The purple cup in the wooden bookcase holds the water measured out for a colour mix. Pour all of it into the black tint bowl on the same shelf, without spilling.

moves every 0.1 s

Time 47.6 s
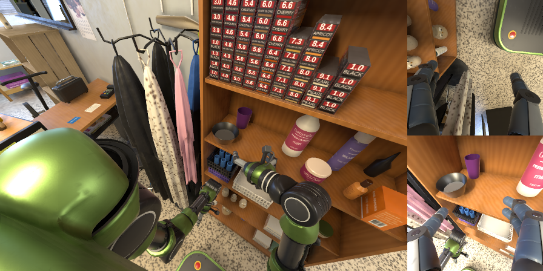C545 R544608332512547588599500487100t500441645i512558647m488558647e553655235 L502748328500600500442500418126t500575645i512426647m488426647e467659277

R499500499
hold
hold
hold
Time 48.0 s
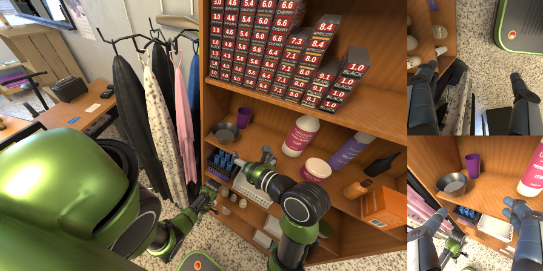C545 R544608332512547588599500487100t500441645i512558647m488558647e553655235 L502748328500600500442500418126t500575645i512426647m488426647e467659277

hold
hold
hold
hold
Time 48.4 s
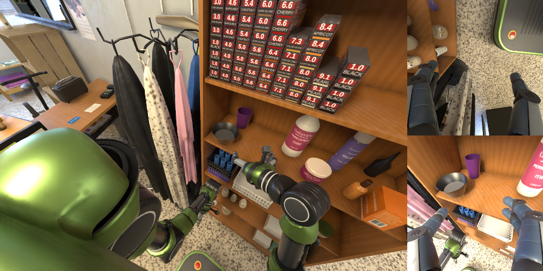C545 R544608332512547588599500487100t500441645i512558647m488558647e553655235 L502748328500600500442500418126t500575645i512426647m488426647e467659277

hold
hold
hold
hold
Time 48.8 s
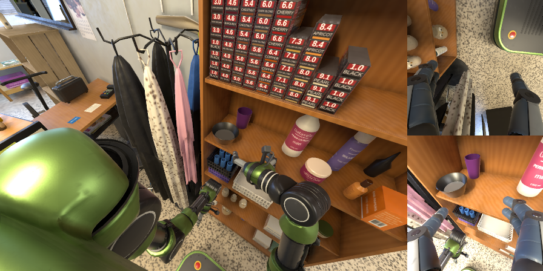C545 R544608332512547588599500487100t500441645i512558647m488558647e553655235 L502748328500600500442500418126t500575645i512426647m488426647e467659277

hold
hold
hold
hold
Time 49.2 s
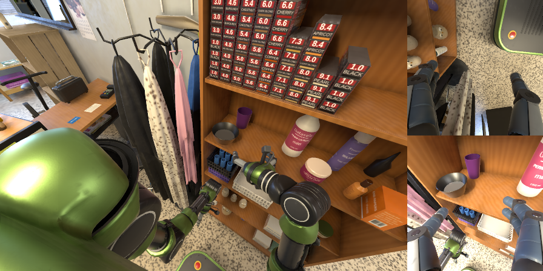C545 R544608332512547588599500487100t500441645i512558647m488558647e553655235 L502748328500600500442500418126t500575645i512426647m488426647e467659277

done
